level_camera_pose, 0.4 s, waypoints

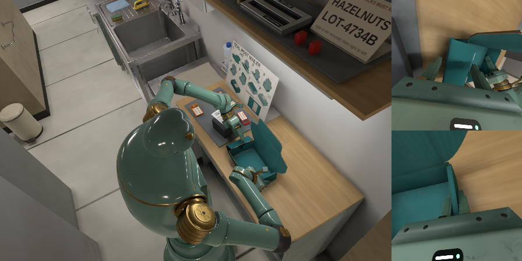R 151 1187 616, 60 76 26, 39 1 -92, 11. L 51 1122 846, 35 83 -43, 32 -54 -78, 69. Base. Camera 1212, -12 77 63, 99 16 0
R538797404560576526539501408011 L513781461535583457532446422069 B500500500

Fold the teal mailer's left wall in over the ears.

R538799404560575526539500408001 L513784462535583457532446422062
